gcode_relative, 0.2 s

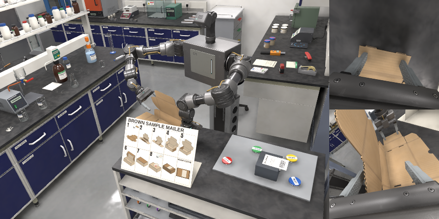R 459 -153 1031, -14 86 -48, 97 2 -24, 100. L 483 177 905, 0 0 -100, 100 1 0, 80. Base. Camera 1415 1117 1995, -53 -65 -54, -73 68 -9

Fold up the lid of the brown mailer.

T1 G91 G1 X-14.0 Y-0.2 Z2.6 A-0.3 B-5.3 C0.0 S99.7
T2 G91 G1 X0.0 Y0.0 Z0.0 A0.0 B0.0 C0.0 S80.2
